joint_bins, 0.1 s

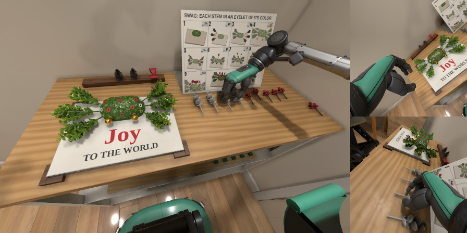R joints 116 72 -104 83 134 -87 -69, 483 -344 839, -27 4 -96, 14 99 1, 10, tips 15 29 124, 15 65 125, 6 44 75, -10 40 66, -21 39 59. L joints 147 81 -63 133 112 -103 48, 325 235 1122, 9 -1 -100, -98 18 -9, 30, tips 15 -25 125, 24 -70 125, 7 -70 125, -10 -41 66, -22 -39 60. Torso joints 130. Base. Head -14 36. Camera 204 -21 1155, 59 -20 -79, -23 -97 7

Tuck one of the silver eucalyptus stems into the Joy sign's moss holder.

126 129 128 129 127 130 127 27 128 128 128 128 128 128 128 128 128 128 128 128 128 128 128 128 128 128 128 128 128 128 80 128 128 128 128 128 128 128 128 128 128 128 128 128 128 128 128 128 128 128 128 128
